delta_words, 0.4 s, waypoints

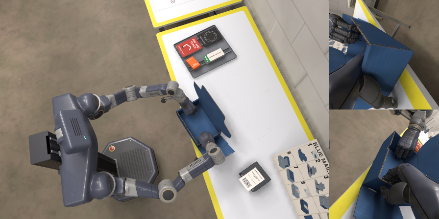R 76 1499 305, 8 100 4, -44 0 90, 0, tips 16 53 119, 22 64 123, 4 68 122, -13 79 122, -28 80 109. L 15 1542 532, 43 88 21, -31 -8 95, 27, tips 15 3 124, 20 -39 109, 5 -39 102, -9 -33 105, -18 -32 89. Base. Camera 2353, -10 94 33, 99 10 0

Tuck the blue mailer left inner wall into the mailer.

R right 1 down 5 away 2 tipaway 0t506527480i500492498m500490498r500500500l500500500 L left 5 down 26 away 10 tipaway 7 ccw 1 tipleft 2 close 8t498502500i500502498m500502499r500502499l500501499 B500500500
